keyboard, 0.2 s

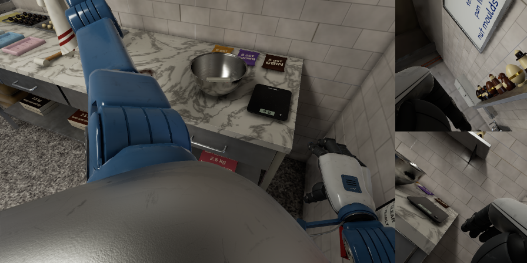R 345 535 321, 13 82 55, 18 -57 80, 136, tips 21 -15 175, 30 149 177, 6 149 178, -18 150 173, -40 147 146. L -647 12 1076, -53 64 56, 43 77 -47, 0, tips 21 -55 178, 25 -75 179, 9 -64 89, -14 -61 79, -31 -59 72. Camera 593, 0 74 67, 100 0 0

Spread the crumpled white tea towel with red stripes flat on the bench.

-
